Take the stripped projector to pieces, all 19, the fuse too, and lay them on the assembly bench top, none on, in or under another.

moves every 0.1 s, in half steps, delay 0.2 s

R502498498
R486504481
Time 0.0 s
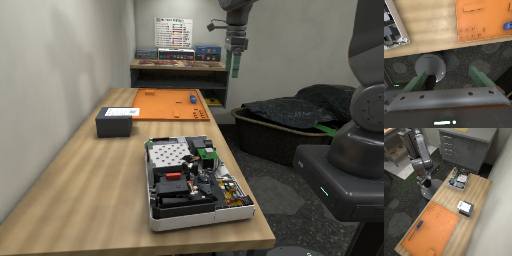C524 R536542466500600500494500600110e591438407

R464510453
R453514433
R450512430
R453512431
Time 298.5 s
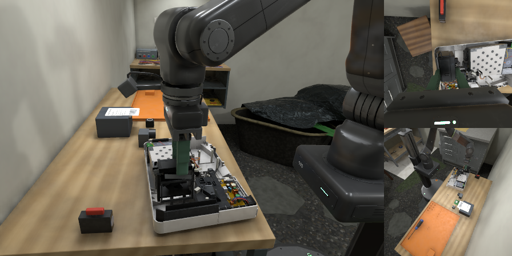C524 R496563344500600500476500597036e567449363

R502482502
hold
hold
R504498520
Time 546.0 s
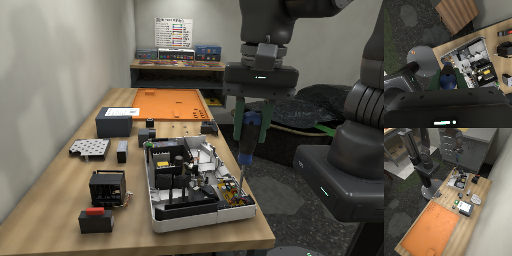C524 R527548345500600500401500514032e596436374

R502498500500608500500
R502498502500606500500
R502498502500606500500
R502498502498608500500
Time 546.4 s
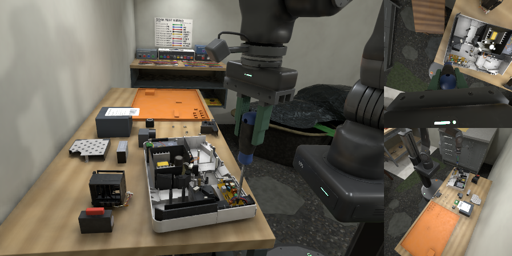C524 R527548345500600500443500582032e596436374

R502498502498608500500
R502498502500608500500
R500498502500608500500
R500498500500608500500
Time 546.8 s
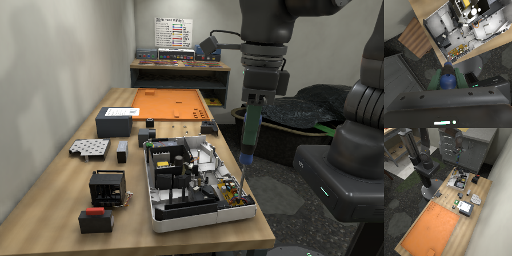C524 R527548345500600500531500595032e597436374

R500498500500608500500
R502500500500600500500
R502500502500562500500
hold
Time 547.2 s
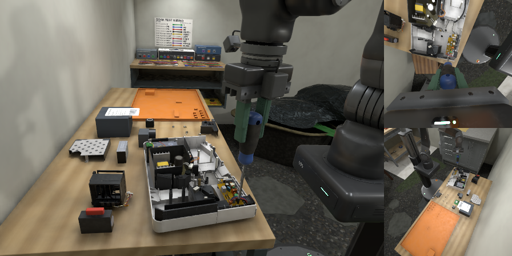C524 R527548345500600500591500542032e597436374

hold
R500498502500500500500
hold
R502506500
R502512500
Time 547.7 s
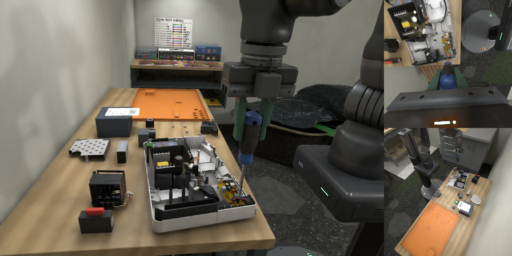C524 R527548345500600500599500516032e597436374

R502512502
R502508502500494500500
R502506502500456500500
R500504502500414500500
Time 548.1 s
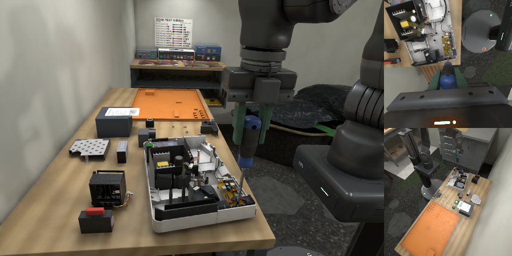C524 R527550345500600500599500516032e596436374

R500502502500396500500
R500502502500392500500
R500502502500390500500
R502502502500390500500
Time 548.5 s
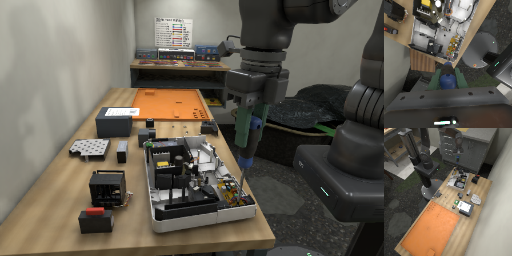C524 R527550345500600500570500571032e596436374

R502502500500392500500
R502502500502392500500
R502504500502390500500
R502504502500390500500
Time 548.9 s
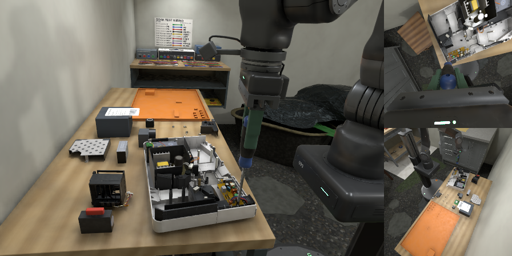C524 R527550345500600499496500600032e596436374

R502504502500392500500
R500504502500392500500
R500504502502392500500
R500504502502392500500
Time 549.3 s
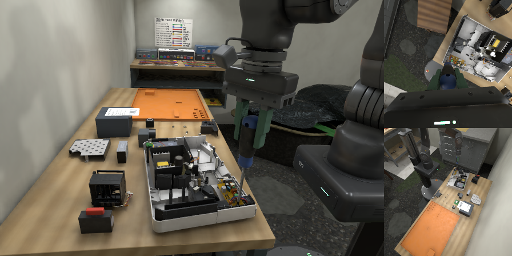C524 R527550345500600499431500573032e596436374

R500504502500390500500
R500504502500390500500
R500504500500392500500
R500504500500392502500
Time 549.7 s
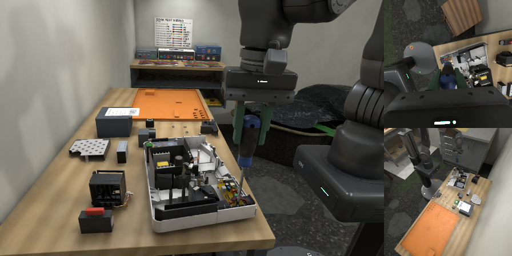C524 R527550345500600499401500489032e596436374

R500504502500390502500
R500504502500390502500
R500504500500392500500
R500502500500392500500
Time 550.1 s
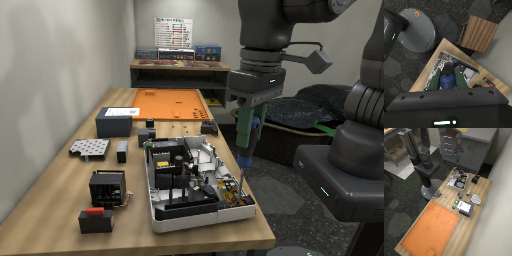C524 R527550345500600499440500420032e596436374

R500502500500390502500
R500502502500398502500
R500502502500436500500
hold
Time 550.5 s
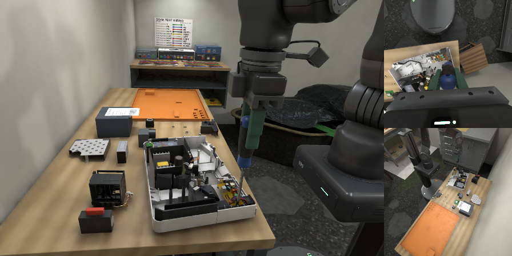C524 R527550345500600500507500400032e595436373

R500502500
hold
hold
R500496500
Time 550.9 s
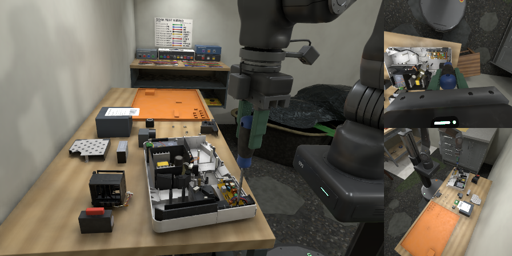C524 R527550345501600500535500406032e595436373

R502490500
R502486502
R502488502498506502500
R502492502498544500500
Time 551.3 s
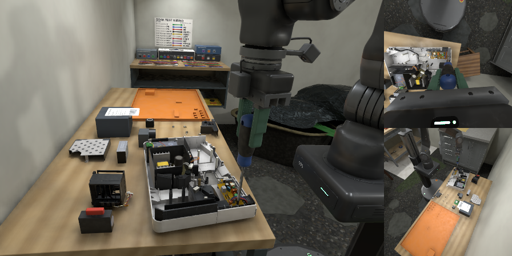C524 R527548345500600500535500406032e596436374

R502496502500586500500
R500500502502604500500
R502500502500606500500
R500500502500608500500
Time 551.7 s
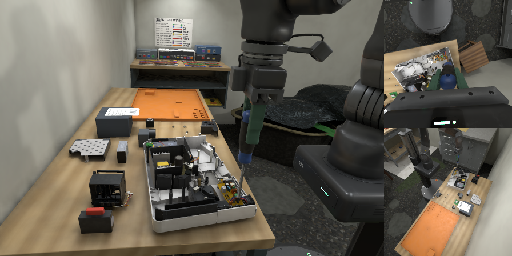C524 R527547345500600500502500400032e597436375

R500498502500608500500
R500500502500608500500
R502500502500608500500
R502500502500608500500
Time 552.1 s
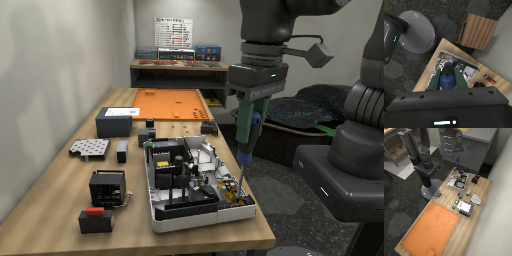C524 R527547345500600500422500438032e597436374

R502498500500606500500
R500498500500606500500
R500498500500608500500
R500500502500608500500
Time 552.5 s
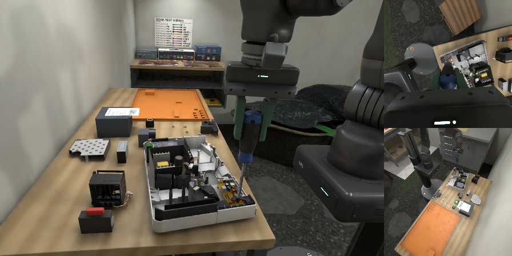C524 R527548345500600500401500514032e597436374

R500500502500608500500
R502500502498608500500
R502500500498608500500
R502498500500608500500
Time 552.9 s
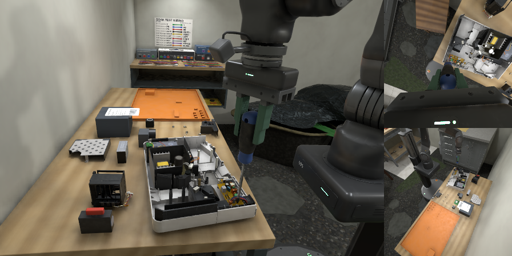C524 R527548345500600500443500582032e597436374

R500498500500608500500
R502498502500608500500
R502498502500608500500
R502498502500606500500
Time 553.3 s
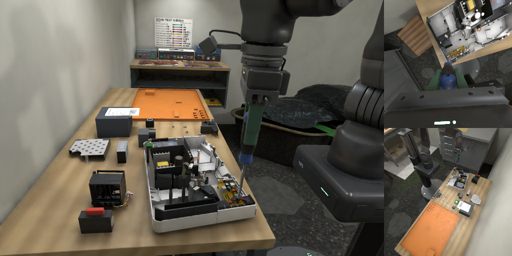C524 R527548345500600500522500598032e597436374

R502500502498606500500
R500500502498608500500
R500498502500600500500
R500498502500562500500
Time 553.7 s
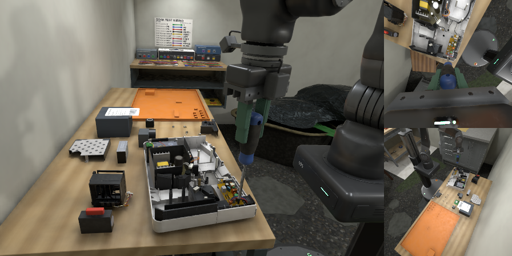C524 R527548345500600500586500551032e597436374

R500498500500522500500
hold
hold
R502506502
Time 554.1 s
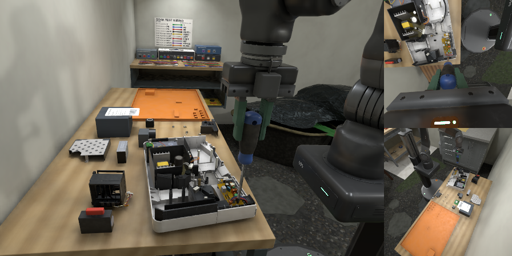C524 R527548345500600500599500515032e597436374

R502512502
R502512502
R502508502500494500500
R502504502500460500500
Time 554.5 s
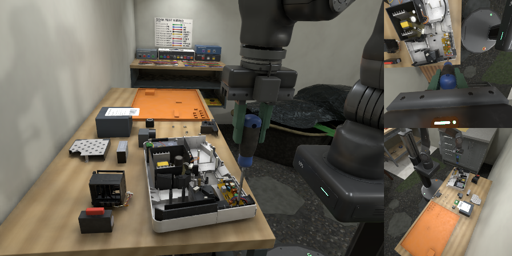C524 R527549345500600500599500515032e596436374

R502504502500424500500
R500504502500408500500
R500504502500404500500
R500504500502404500500
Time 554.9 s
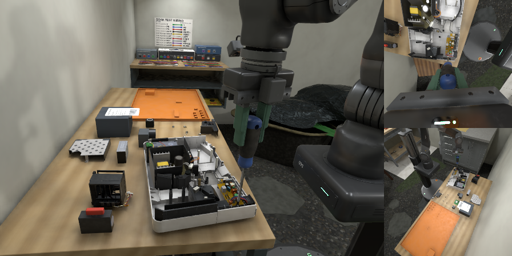C524 R527550345500600500586500551032e596436374

R502502500502404500500
R502502502500402500500
R502502502500402500500
R500502502500404500500
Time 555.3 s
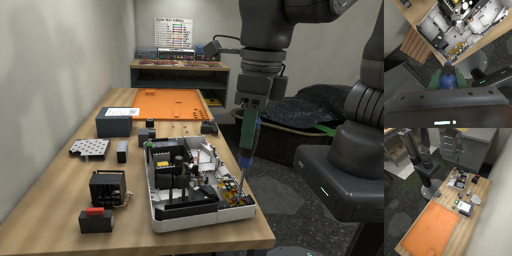C524 R527550345500600500531500595032e596436374

R500502500502404500500
R500502500502402500500
R502502502500402500500
R502502502500404500500
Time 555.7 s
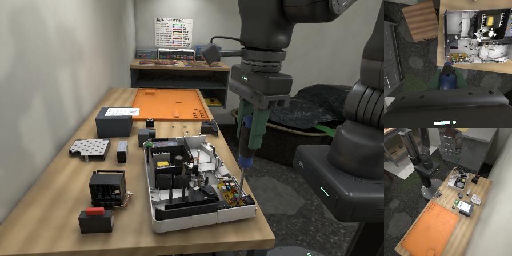C524 R527550345500600500460500591032e596436374

R500504502500404500500
R500504500500402500500
R500504500500410500500
R502504502500444502500
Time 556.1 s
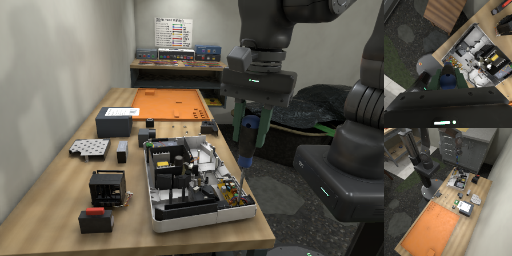C524 R527550345500600500409501541032e596436374

hold
R500504502500496500500
hold
hold
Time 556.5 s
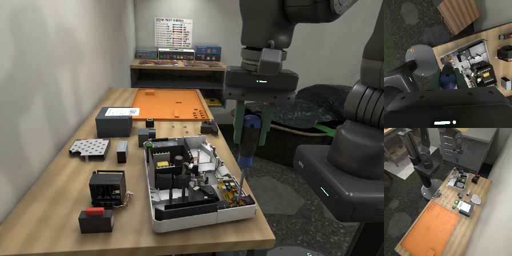C524 R527550345500600500400500509032e596436374

R500498500
R500492500
R500488502
R502488502
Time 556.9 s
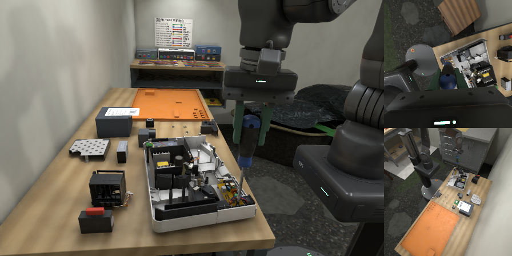C524 R527549345500600500400500508032e596436374

hold
hold
hold
R502480502
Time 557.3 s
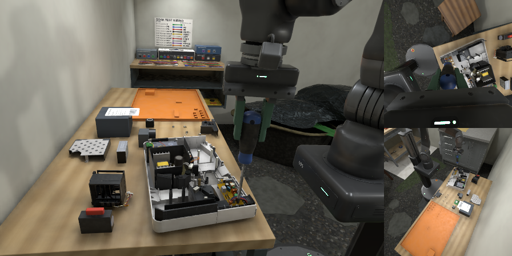C524 R527548345500600500400500508032e597436374

R504458504
R503442508
R499436516
R493446545
R490462575
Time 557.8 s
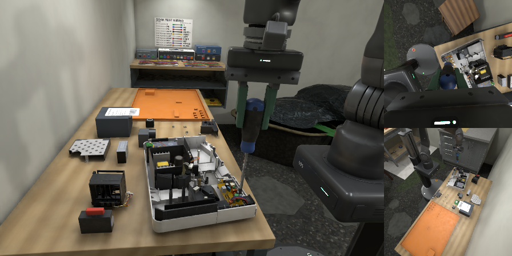C524 R527540346500600500400500508032e600435377

R487482595
R486496603
R484502606
R484502608
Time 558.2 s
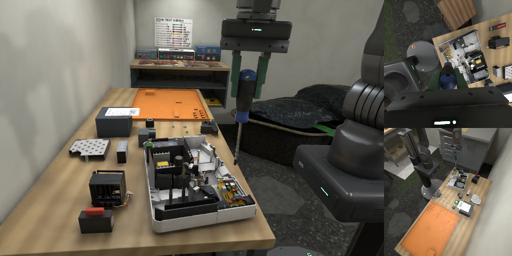C524 R525532360500600499400500508032e605434383

R488500607
R490500605
R488502605506500502500
R486504605510498501500
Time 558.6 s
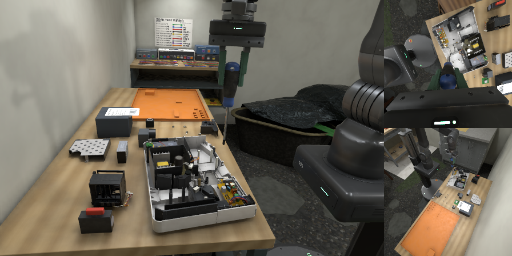C524 R521532383500600499400500508032e605434386

R488506605516496501500
R490506607522496500500
R490504607526496500500
R486502605526496500500
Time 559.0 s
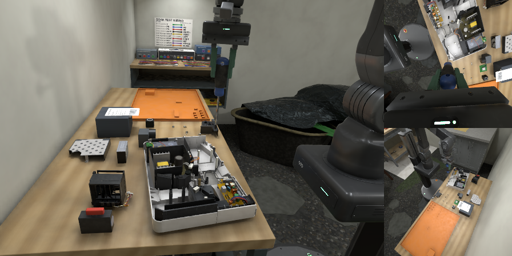C524 R519533406500600505400499507032e601434388

R482502610526496500500
R483506614526496502500
R485512614526496502500
R488516609528496500500
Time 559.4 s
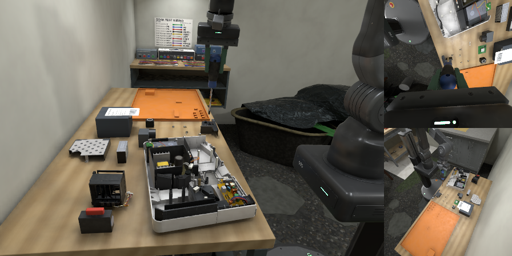C524 R516533430500597523400499504032e594435391

R488520607528496500500
R488522605526496502500
R488526605526494502500
R486528605526494500500
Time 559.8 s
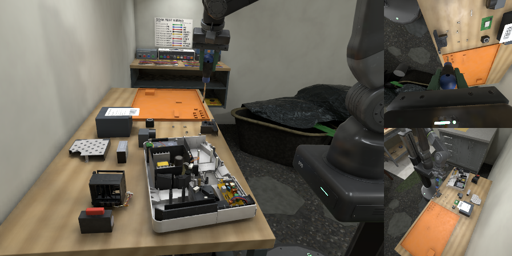C524 R512537454499591541400498501032e585438397

R490532605526496500500
R494534603526496502500
R492532599526494502500
R487532597526494502500
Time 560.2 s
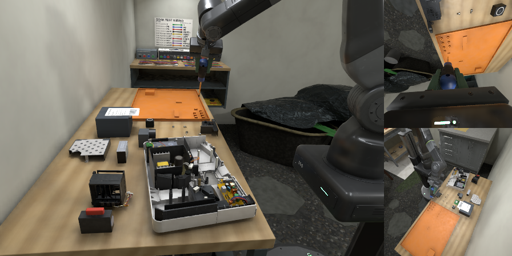C524 R510542475497583555400498498032e575443406

R486534599526496502500
R486532601526496500500
R486530599526494500500
R487530597524494502500
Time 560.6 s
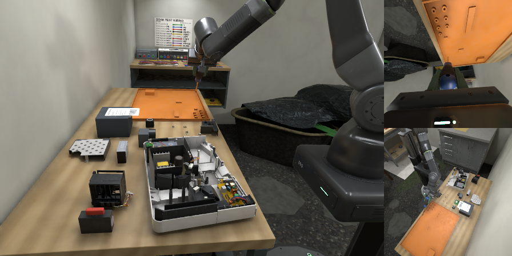C524 R508549498495571570400498494032e566450419

R489528595524494502500
R491528591524494502500
R491534585518496501500
R490542577512498501500
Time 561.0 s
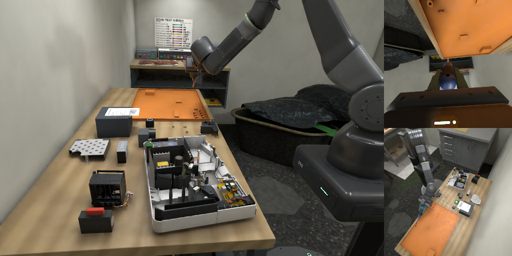C524 R505557523492556583400500491032e560461434

R493546565506498502500
R496548550
R497544536
R496540524
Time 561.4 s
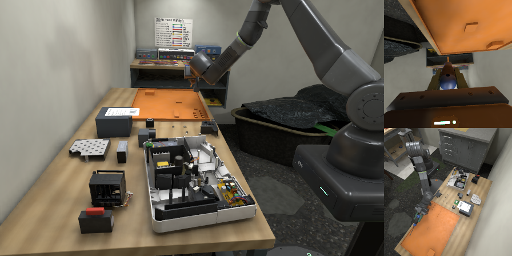C524 R503566540491548588401500489032e557473448

R499530516
R503520510
R502506506
hold
